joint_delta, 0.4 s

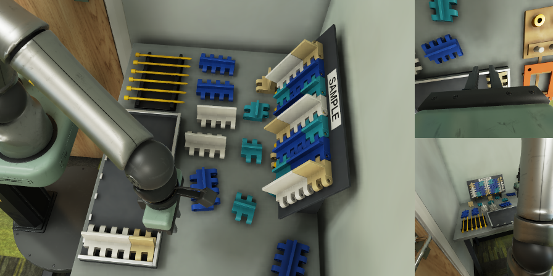R joints 29 18 -1 106 3 51 -28, 474 -236 912, 10 -2 -99, -6 -100 1, 22. Torso joints 401. Base. Camera 571 -529 1695, -5 53 -84, 99 10 0

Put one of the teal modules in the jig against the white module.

R422557512473512377624500
